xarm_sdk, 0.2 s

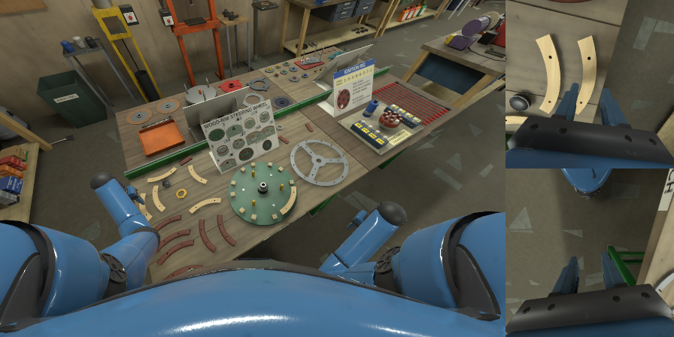R 270 -441 102, 1 -1 -100, 77 64 0, 40. L 427 567 53, -1 -1 -100, -50 86 0, 40. Base. Camera 101 -1 848, 55 -1 -83, -2 -100 0
right.set_servo_cartesian([269.8, -441.0, 101.7, -179.9, 0.6, 129.6])
right.set_gripper_position(364)
left.set_servo_cartesian([427.0, 567.1, 52.7, -179.8, -0.4, -149.7])
left.set_gripper_position(365)
base.move(0.0, 0.0, 0.0)

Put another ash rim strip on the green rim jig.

right.set_servo_cartesian([269.8, -440.9, 101.8, -179.9, 0.6, 129.6])
left.set_servo_cartesian([428.0, 564.2, 33.4, -179.9, -0.4, -150.2])
